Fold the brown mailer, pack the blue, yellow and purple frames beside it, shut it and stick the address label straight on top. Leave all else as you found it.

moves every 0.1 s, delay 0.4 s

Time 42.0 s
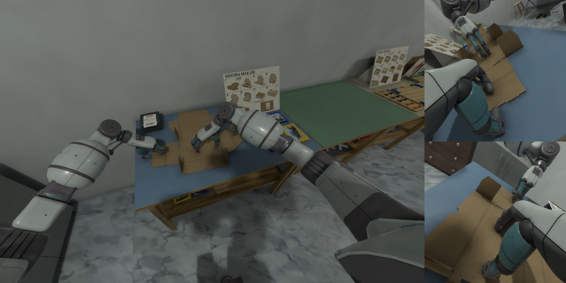C548 R493656377499600500403499477084t522505653i529610654m506609654e600613314 L421663367512599503403512478023t524472632i525411635m509446593e372615255 E487548

L507504503
L506503503
Ri501501500m498505502 L506501503500500498500t500497500
Rm498506502 L506498503501500496500t500496499
Rt500502500i501500500m499502501 L505495503501500494500
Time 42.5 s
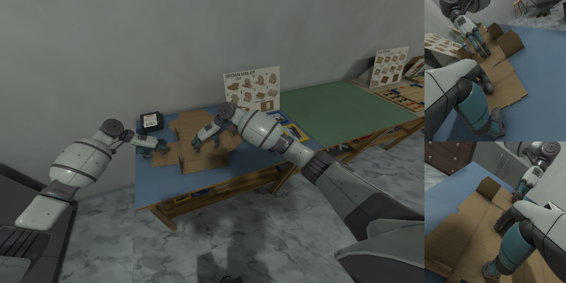C548 R493656377499600500403499477084t521505653i529609655m506608654e601613314 L422663367511599503403511478026t524474634i525411635m509446593e373615256 E487548

Rt500505500i500497500m499500500 L504492503502500490500t500494497
Rt500508500i500496500m500499500 L504490503503500487500t500493497
Rt500507500 L504490503503500485500t500492496
R502516501t500506500i500497500 L504489503503501484500t500491496
Rt500505500i500498500m500501501 L506489504503501485500t500490496
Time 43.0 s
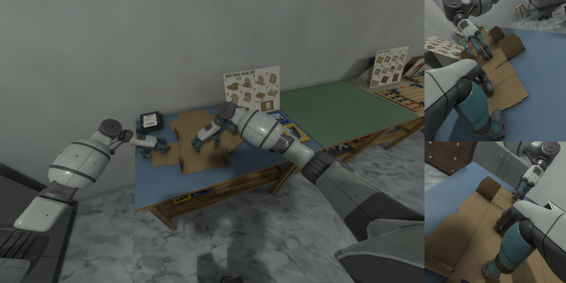C548 R493656377499600500403499477084t522505653i530610655m506608654e601613313 L423660367518598504404518478028t524477635i525411635m509446593e373616254 E487548

Rt500505500 L508489504503500487500
Rt500504500i500499500 L511489504502500491500t500491498
L513490504501500494500t500492498e503502501
Ri500500501m499502501 L515490505
Rt500504501 L515492505t501495501
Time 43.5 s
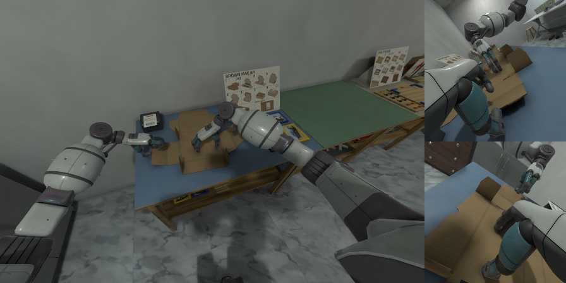C548 R493656377499600500403499477084t522504653i530609654m506608654e601613313 L424653368541591510412542479024t524473632i525411635m509446593e375620252 E487548

Rt500503501 L516492506t501498503
L516493506t501500504
L517495506t501502504
Rt500502500 L516497505t501504503
Rt500503500 L513499504t501505503
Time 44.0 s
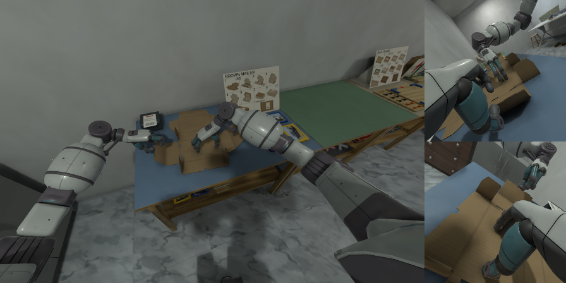C548 R493656377499600500403499477084t522505653i529610655m506608654e600613314 L429647369545589511414546480017t524466630i525411635m509446593e375620252 E487548

Rt500504500i500499500 L505500503t501505503
L492503500t501505503
Rt500503500 L479506497t501505502
Ri500499500 L471513495t501505502
L471519496t501503500
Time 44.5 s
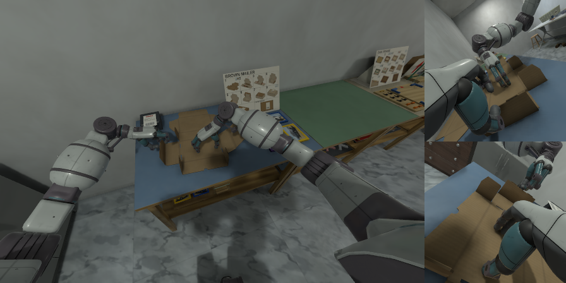C548 R493656377499600500403499477084t522505653i529609655m506608654e600613313 L435644370545589511414546480020t524469633i525411635m509446593e377621254 E487548

Rt500502500 L478527497499501501500t500500499
Rm500502501 L486531499t500498498
L497528502e503503500
Ri501500500 L505521504500499500500
L512507505
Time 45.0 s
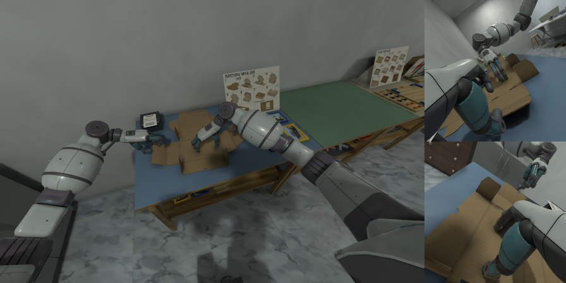C548 R493656377499600500403499477084t522504653i529609654m506608654e601613313 L424650367545589511414546480026t525474634i525411635m509446593e375621251 E487548

L516494505500500499500
L518480506500500500500
L517472506499500501500
L519468507499500503500
L522468507499500504500t499500500
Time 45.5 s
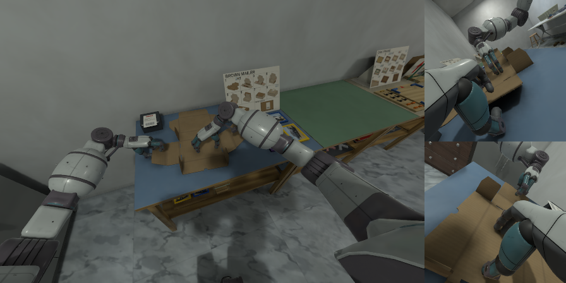C548 R493656377499600500403499477084t522504653i530609654m507608654e601613313 L426656368545589511414546480024t525473633i525411635m509446593e377622251 E487548

L527471508499500505500
L529473509498500506500
L533478509498500506500t500499500e502489520
L535480510498500506500
L538486510498500506500
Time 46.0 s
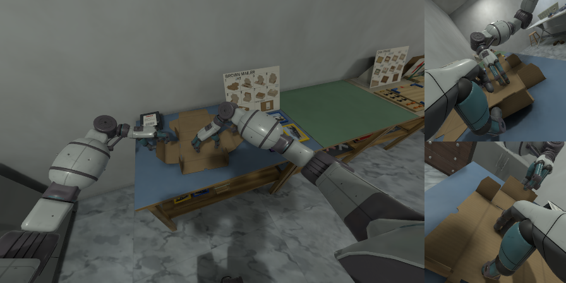C548 R493656377499600500403499477084t522504653i530610654m507608654e601613313 L437641371540591510411541479024t524473633i525411635m509446593e376619256 E487548

L538490511499500505500
L537495511499500505500
L533498510499500504500t500498500
L522498507499500503500
L511498504500500502500
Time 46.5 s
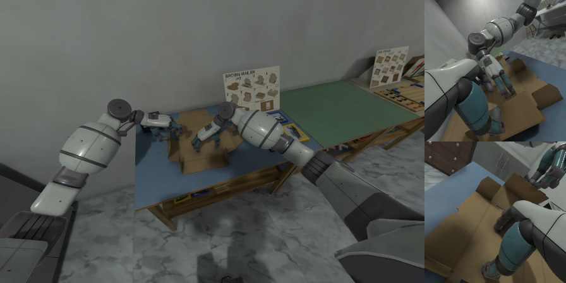C548 R493656377499600500403499477084t522504653i530610654m507608654e601613313 L455631374530595507407530478024t524473633i525411635m509446593e380614267 E487548

L502499503500500501500
hold
Lt500501500
hold
hold
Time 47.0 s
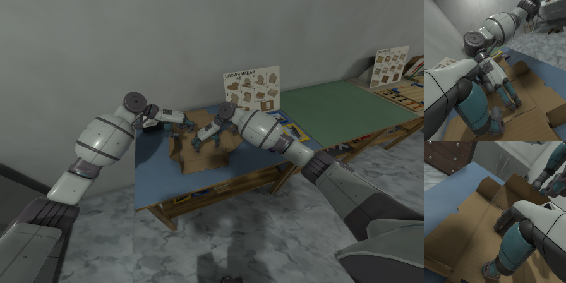C548 R493656377499600500403499477084t522504653i530610654m507608654e601613313 L464629377524597506406525478022t524471633i525411635m509446593e384613273 E487548

hold
hold
L499503503
L499504504
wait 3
L493493501499500503500
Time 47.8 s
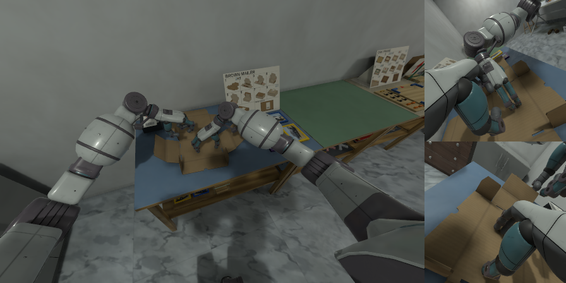C548 R493656377499600500403499477084t522504653i530610654m507608654e601613313 L464630377525597506406525478023t524472633i525411635m509446593e385613273 E487548

L487485500498500506500
L483477503498500509500
L484478504497500511500
L488482506497500510500
L493489505498500508500
L497496504
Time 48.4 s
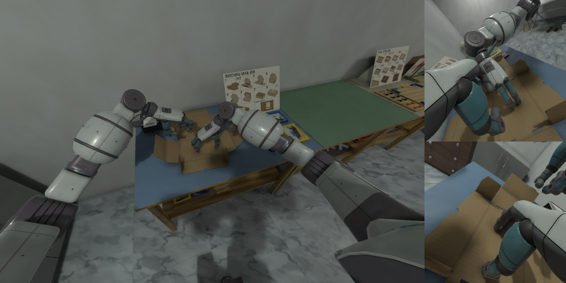C548 R493656377499600500403499477084t522504653i530610654m507608654e601613313 L461625377519598505405520478023t524472633i525411635m509446593e382608275 E487548

hold
L500502502499500500500
hold
hold
hold
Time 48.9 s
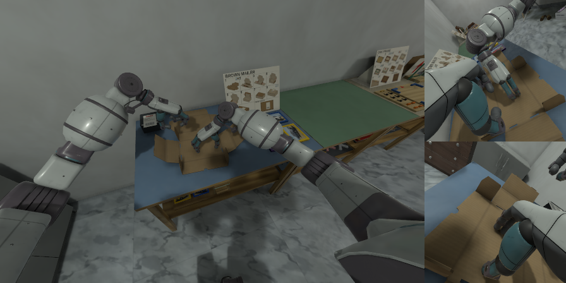C548 R493656377499600500403499477084t522504653i530610654m507608654e600613313 L456618378507600502403507477023t524472633i525411635m509446593e380602280 E487548

hold
Lt501503504i499496506m500500505
Lt501513515i500483517m499496525
Lt500525519i501469518m497470550
Lt500535513i503470511m497442552
Lt499528504i506478501m499431533
Lt497516499m500453511
Lt497506499m500477501
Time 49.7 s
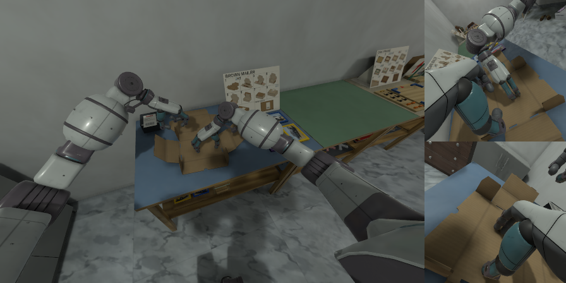C548 R493656377499600500403499477084t522504653i530610654m507608654e601613313 L456618378507600502403507477038t525480644i524399649m508445610e381601280 E487548

Lm500493500
hold
hold
L498503505t500499500i500498499m500501500
L496503509499500500500t500496501i500502500m500504500
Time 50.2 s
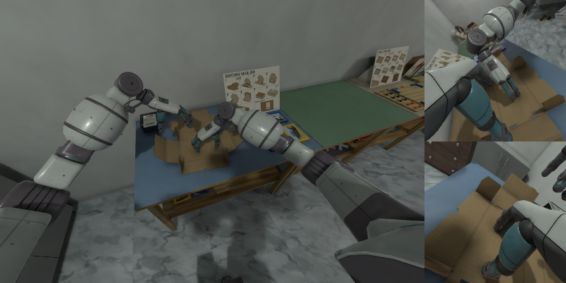C548 R493656377499600500403499477084t522504653i530610654m507608654e601613313 L456618378507600502403507477119t522513652i530375655m506371655e381601280 E487548

L493504516498500501500t500493501i500504499m500508500
L490504522497500502500t500491501i500505499m500510500
L488505525497500502500t500490500i500505498m500511500
L487505527497500502500t500489500i500506499m500511500
L487506527497500502500t500489500i500508500m500511500
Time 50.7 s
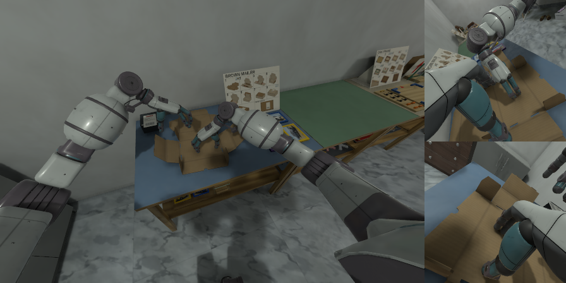C548 R493656377499600500403499477084t522504653i530610654m507608654e601613313 L454619380506600501403506477113t522510653i530379656m506374655e382600282 E487548

L487506527496500502500t500489500i500509500m500511500
L489507526496500502500t500489500i500510500m500511500
L490509524497500502500t500489500i500511500m500511500e512485517
L494513521497500501500t500489500i500511500m500511500
L497516518497500500500t500490500i500511500m500511500
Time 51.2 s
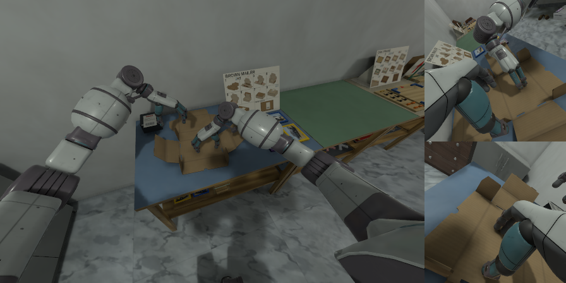C548 R493656377499600500403499477084t522504653i530610654m507608654e601613313 L448620392504600495403502477081t522493653i530391655m506392655e388594291 E487548

L501520515497500500500t500491500i500511500m500511500
L502521513497500500500t500491500i500511500m500511500
L502521513497500500500t500491500i500511500m500511500
L501522513497500500500t500491500i500511500m500511500
L501522512497500500500t500490500i500506500m500506500
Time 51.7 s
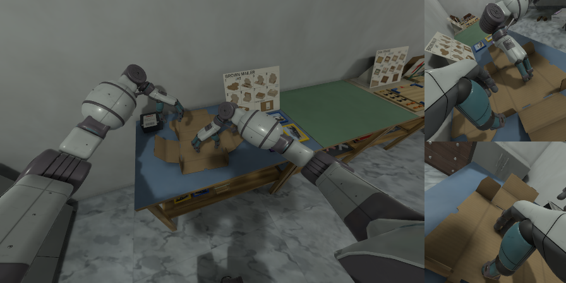C548 R493656377499600500403499477084t522504653i530610654m507608654e601613313 L445627401503599488403500478048t522477653i530408655m506409655e395590299 E487548

L500524510497500499500t500490500i500506500m500505500
L500525508497500499500t500498499i500504499m500502499
L499526507496500500500t501489497i500511497m500507498
L500525506496500500500t500499500i500501500m500501500
L499524505497500500500t500496500i500502500m500501500
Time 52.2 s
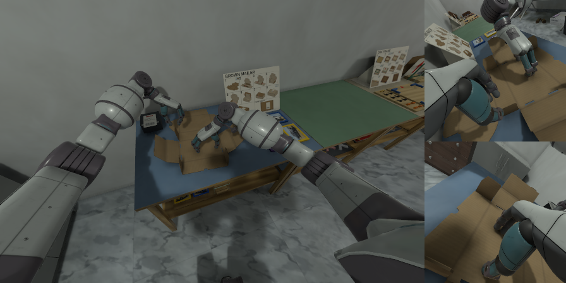C548 R493656377499600500403499477084t522504653i530610654m507608654e600613313 L446638406505598482403500478018t522462653i530423655m506423655e404588305 E487548

L499522503498500500500t501489497i500506498m500503499
L500519501t499501501i500498501m500499501
L500517500
L500515499t499508502i500493502m500497501
L500511500t500503501i500498501
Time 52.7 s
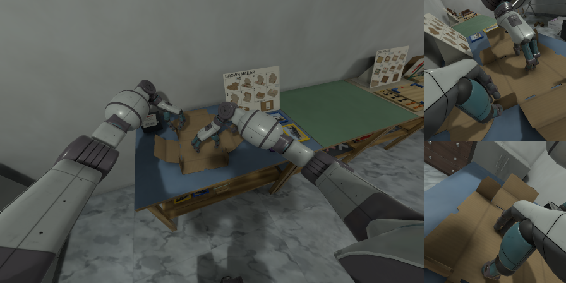C548 R493656377499600500403499477084t522504653i530610654m507608653e600613313 L446648407505597477402500478007t522455652i530429653m506427654e413587309 E487548

L500508501t500501500
Li500501500
hold
hold
Lt500498500i500503500m500502500
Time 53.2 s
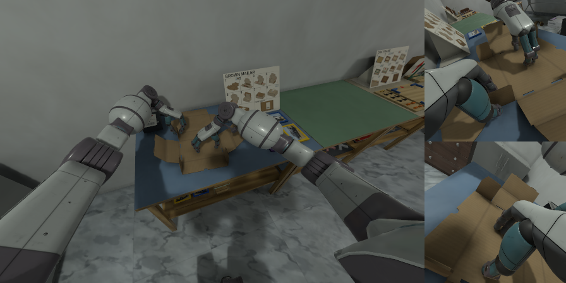C548 R493656377499600500403499477084t522504653i530610654m507608654e601613313 L446654406505597477402500478014t521460653i530425655m506425655e414589308 E487548

Lt500495500i500506500m500505500
Li500507500m500505500
Lt500495500i500507499m500505500
Lt500495500i500506499m500505500
Lt500495500m500505500
Lt501489496i500508497m500503498
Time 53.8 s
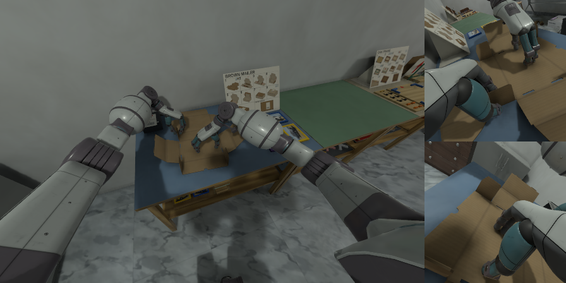C548 R493656377499600500403499477084t522504653i530610654m507608654e601613313 L446654406505597477402500478006t521456653i530430655m506429655e414590308 E487548

Lt503477490i499515493m500506496
Lt504468485i499522490m501509494
hold
Li500523490m501510495
hold
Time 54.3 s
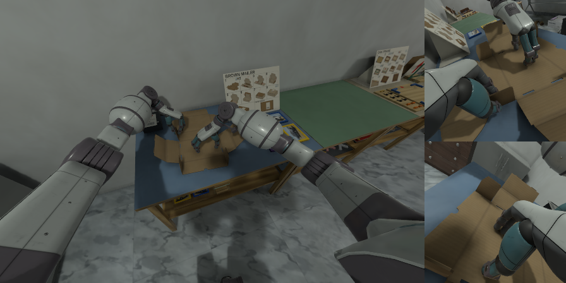C548 R493656377499600500403499477084t522504653i530610654m507608654e601613313 L446654406505597477402500478000t522452653i529434654m506433654e414590308 E487548

L499502502
hold
L499502501501500500500
L500500500504500501500
L500499498508500502500e473516481
Re501501499 L501496495514500503500
L502495492518500504500
L503494489521500504500
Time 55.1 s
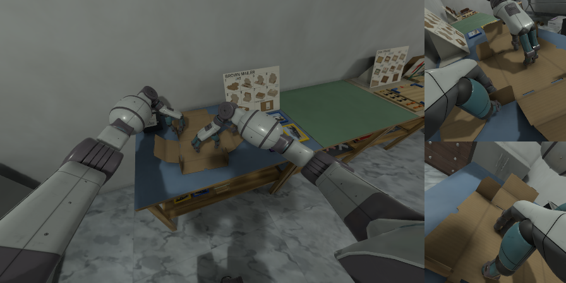C549 R493656377499600500403499477084t522504653i530610654m507608653e600613313 L447654406505598479403500478000t521451653i528435655m506433654e412591306 E487548

L503495488522500504500
L503496488522501504500
L504497487522501505500
L505498487522500505500
L505499486522500504500
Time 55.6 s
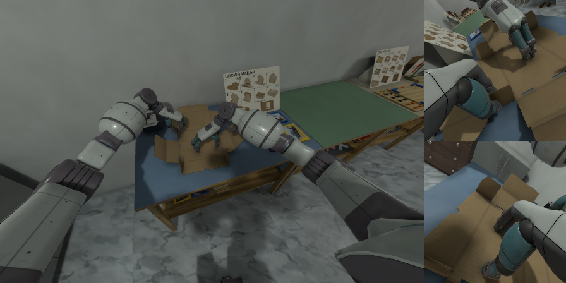C548 R493656377499600500403499477084t522504653i530610654m507608653e601612314 L447651403498600505403499477000t521451653i528435655m506434654e393603290 E487548

L505501486522501504500
L504503486522501505500
L505505486522501505500
L505506486521501505500
L504508486518500504500
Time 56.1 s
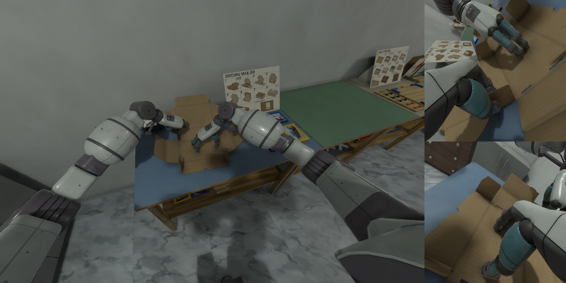C548 R493656377499600500403499477084t522504653i530610654m507608654e601612314 L449648399490590542403500477000t520452653i528435655m506434654e382612271 E487548

L504509486514500503500
L504511486509501502500
L504512487505501501500
L504514487
L504516487t506469486i501523489m500508497
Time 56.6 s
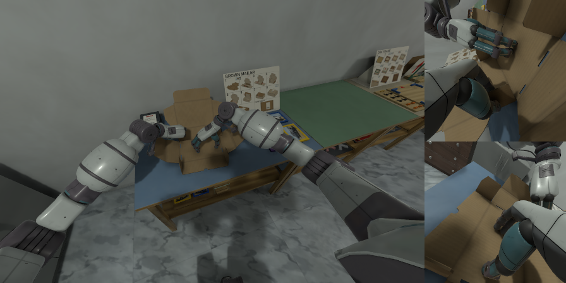C548 R493656377499600500403499477084t522504653i530610654m507608654e601612314 L450647393483569570403500477000t520451652i528435655m506434654e377621255 E487548

L504517488
R501514501 L503517490i501522489m501509496
R501512501 L503516494
R501509501 L502514497
R501505501
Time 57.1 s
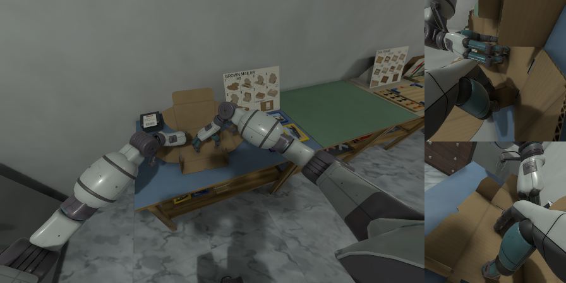C548 R493657377499600500403499477084t522504653i530610654m507608654e601612314 L452649387483563576403501477000t518451652i528434655m505434653e376624247 E487548

R501502501
R500501501
R500500501
Rt500500501i499501500
Rm500501500
